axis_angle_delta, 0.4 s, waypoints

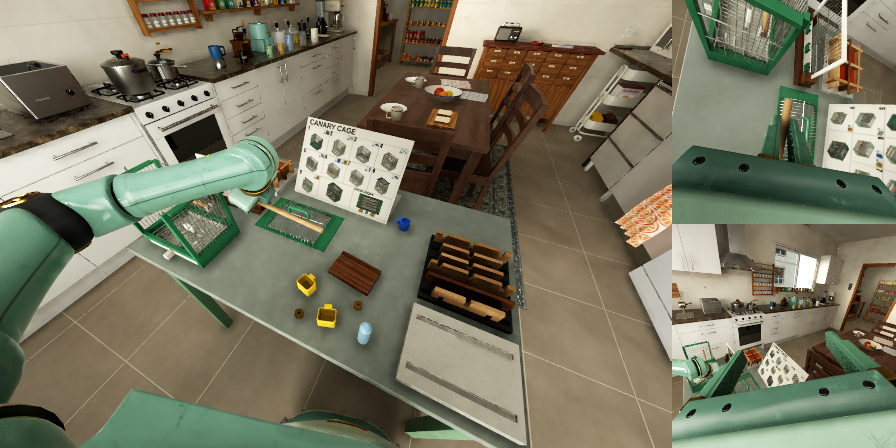R 467 -189 680, 80 59 -7, 58 -75 32, 110. L 539 299 235, 43 39 -81, 89 -34 31, 11. Base. Head 10 47. Camera 138 14 615, 68 12 -73, 17 -98 0

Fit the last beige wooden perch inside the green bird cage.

right rotation: -0.28 0.82 -0.49 0.1
left position: 1.1 13.2 6.1; rotation: -0.22 -0.77 0.60 3.2; gripper: 0.0
base: 0.0 0.0 0.0
